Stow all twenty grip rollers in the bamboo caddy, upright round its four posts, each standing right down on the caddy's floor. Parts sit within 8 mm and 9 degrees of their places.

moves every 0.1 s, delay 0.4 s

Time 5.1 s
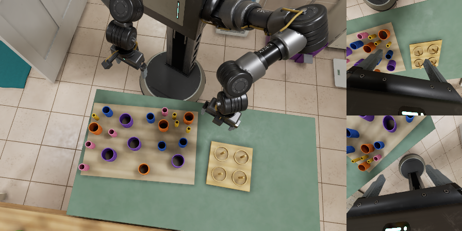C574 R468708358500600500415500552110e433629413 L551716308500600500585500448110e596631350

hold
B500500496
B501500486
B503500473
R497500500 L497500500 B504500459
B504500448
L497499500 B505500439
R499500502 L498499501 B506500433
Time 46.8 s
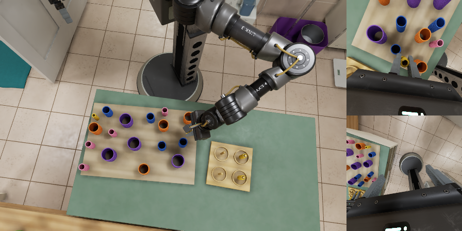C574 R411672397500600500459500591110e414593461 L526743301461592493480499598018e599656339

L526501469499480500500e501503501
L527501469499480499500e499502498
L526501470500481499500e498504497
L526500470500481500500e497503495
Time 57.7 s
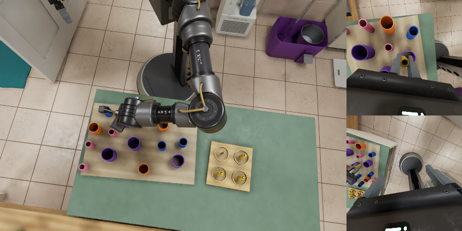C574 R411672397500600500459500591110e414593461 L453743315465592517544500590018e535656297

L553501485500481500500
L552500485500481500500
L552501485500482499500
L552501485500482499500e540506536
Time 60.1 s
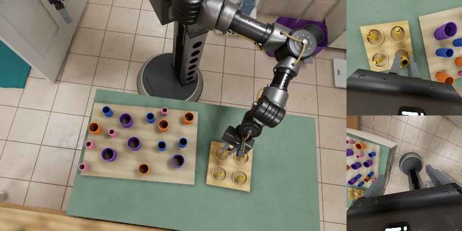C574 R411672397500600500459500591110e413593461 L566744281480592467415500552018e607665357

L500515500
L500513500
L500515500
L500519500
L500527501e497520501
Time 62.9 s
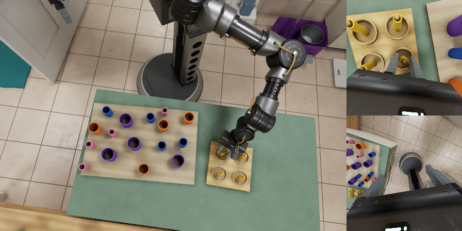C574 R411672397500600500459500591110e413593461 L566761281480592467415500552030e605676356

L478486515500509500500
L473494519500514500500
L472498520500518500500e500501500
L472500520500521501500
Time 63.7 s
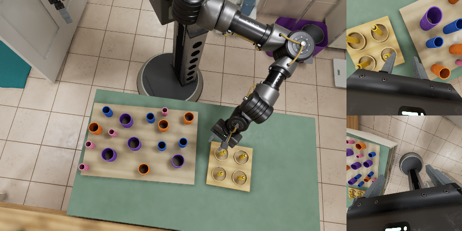C574 R411672397500600500459500591110e413593461 L553747290473592472428500570044e607667357

L473500520501520501500e495502489
L473501520500520501500
L472501520500520500500
L473501521500520500500
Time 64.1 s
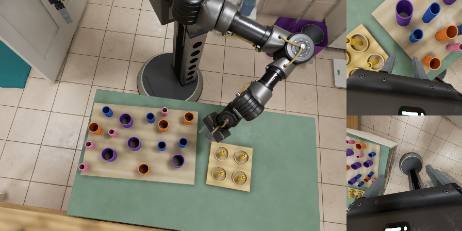C574 R411672397500600500459500591110e414593461 L542748299466592481452500587044e606666355

L473500521500520500500
L473500521500520501500e489501481
L474501521501520500500e488502479
L474501521501520500500e486502477
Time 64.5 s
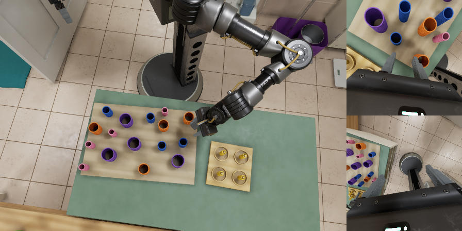C574 R412672397500600500459500591110e414593461 L530748307462592492478500598044e604667349

L474502520500520500500
L474504520500520500500
L474506520500520500500
L474508521500520501500
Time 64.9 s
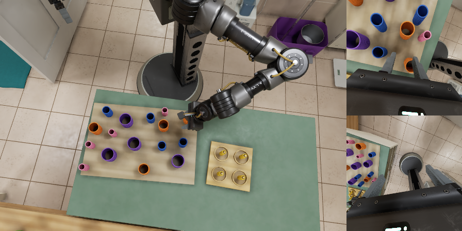C574 R411672397500600500459500591110e413593461 L520748316461592503507500600044e600666341

L476509520500520501500e474504473
L479509518500520500500
L482508515500519500500
L486507512501517500500
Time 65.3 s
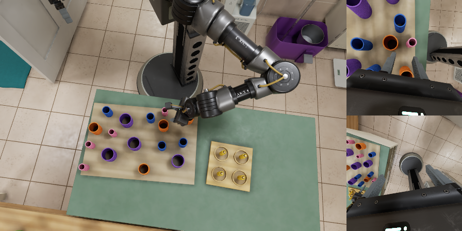C574 R411672397500600500459500591110e414593461 L509750324464592514535500594044e592666330

L491505508501513500500e478490481
L495502504500507500500e486490488
hold
hold
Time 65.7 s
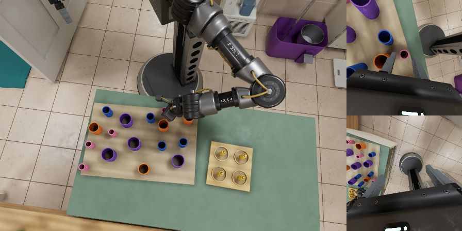C574 R411672397500600500459500591110e413593461 L501754332469592523560500580044e580666319

hold
hold
L500514501e490495493
L500527501e479492486
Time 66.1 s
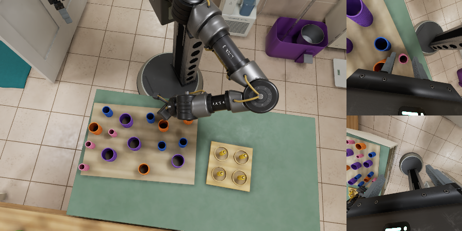C574 R411672397500600500459500591110e414593461 L499755333471592526567500575044e574663313

L500530501e476493484
L500524500e480497488
L500514500
hold
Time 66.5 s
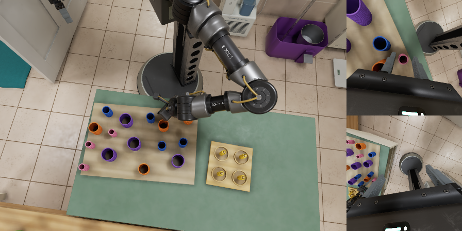C574 R412672397500600500459500591110e413593461 L499759333471592526567500575044e573663313

L501500501
L501499501500500500474
hold
L499500500
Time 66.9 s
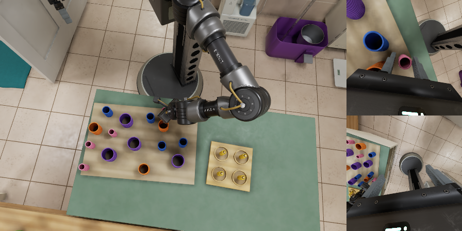C574 R411672397500600500459500591110e414593461 L499767333471592526567500575044e564661307

hold
hold
hold
hold
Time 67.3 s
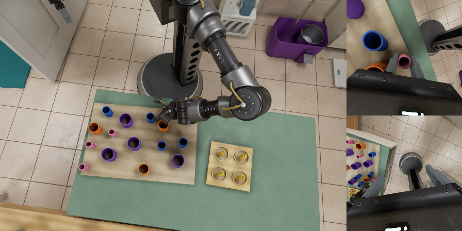C574 R411672397500600500459500591110e414593461 L499767333471592526567500575027e564661307

hold
L500492500
L500484500e510496505
L500476501e513493507
L500471501
L500468499500496500500
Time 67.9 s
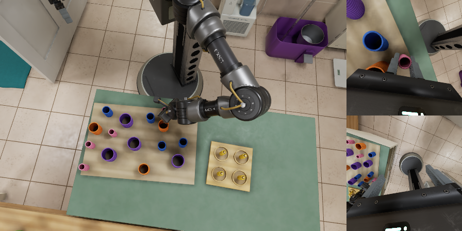C574 R411672397500600500459500591110e414593461 L499767333471592526567500575027e564661307

L502467497500491500500
L507470492500485500500
L513475487500482500500
L519482482500481500500e532497527
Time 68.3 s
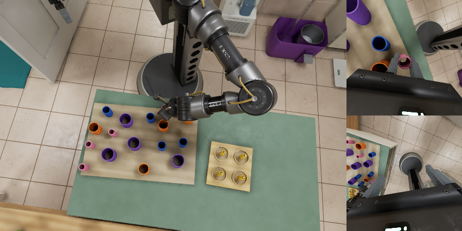C574 R411672397500600500459500591110e413593461 L499756333471592526566500575027e570658310

L523488479500481500500e531497528
L524495477500481500500e526499527
L525498476500481500500
L525500476500481500500
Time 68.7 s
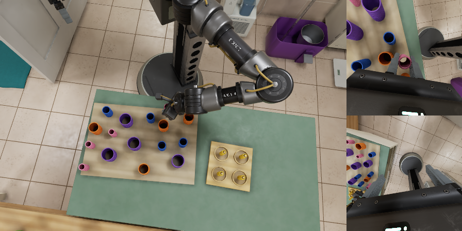C574 R411672397500600500459500591110e413593461 L503745329466592519549500587027e581656318

L526500475500480500500
L526501476500480500500
L526500476500481500500e513499519
L526500476500481500500e511501518
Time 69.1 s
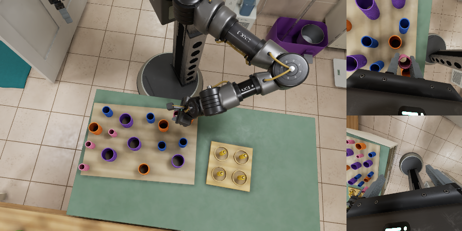C574 R411672397500600500459500591110e413593461 L513743319462592509523500597027e592655330

L526500476500481499500e510501515
L526501476499481499500e508501514
L526501476499481499500e508503513
L526500476500481500500
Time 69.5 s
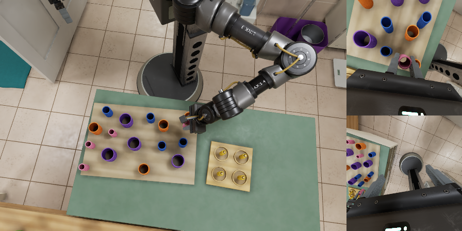C574 R411672397500600500459500591110e413593461 L523743309461592499495499600027e598654338

L527500476500481500500
L527500476500481500500
L527500477500481500500
L527500476499480500500
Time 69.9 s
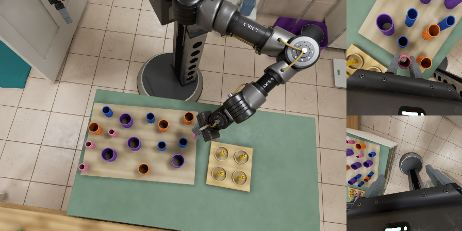C574 R411672397500600500459500591110e414593461 L534743299463592488468500595027e602655344

L528500476499480499500e503505504
L527500476500481499500
L527500476500481499500
L527501477500481500500
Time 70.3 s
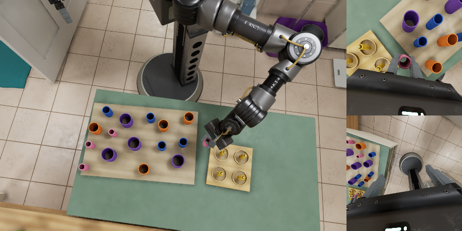C574 R411672397500600500459500591110e414593461 L545743289467592479444499583027e604655347

L528500477500481500500
L528500477500481500500e498506496
L528500477499480499500
L528500477499480499500
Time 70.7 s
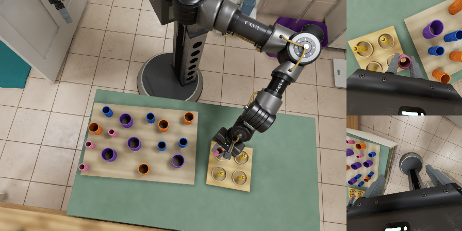C574 R411672397500600500459500591110e414593461 L557743279475592471423499564027e604656348

L528500477500480499500
L528500477500481500500
L527500477500481499500
L526500480500481499500
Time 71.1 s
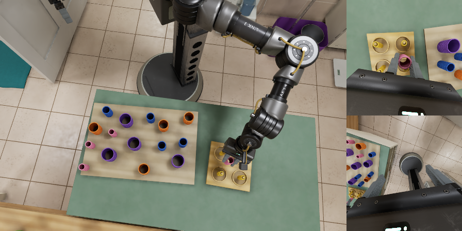C574 R411672397500600500459500591110e413593461 L568744269484592465409499540027e603658347

L523500483500481499500e493507489
L518500487499483500500e495508492
L511500491499487500500
L506499496500493499500
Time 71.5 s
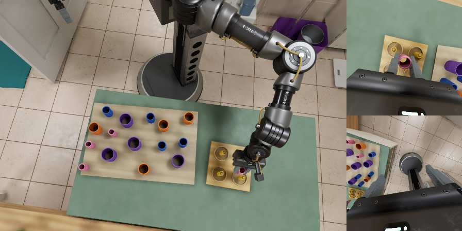C574 R411672397500600500459500591110e413593461 L579744259494592462401499514027e601658342

L502500499
hold
hold
hold
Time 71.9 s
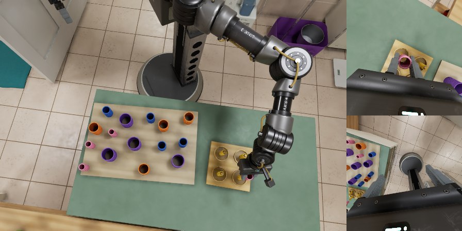C574 R411672397500600500459500591110e414593461 L586744254502592461400499492027e598660338

L500507499
L500515499
L499517499
L500515500
L500516500
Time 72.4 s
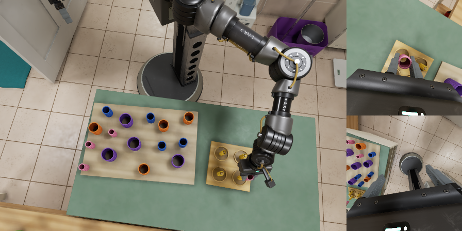C574 R411672397500600500459500591110e414593461 L586744254503592462400500492027e598660337

L500520501
L499526501
L500529500e495519498
L500524500
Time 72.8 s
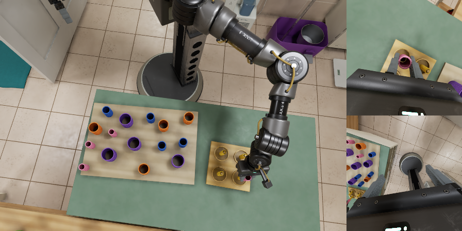C574 R411672397500600500459500591110e414593461 L586750254503592462400500492027e597663336

L500516501
L500507501
hold
hold
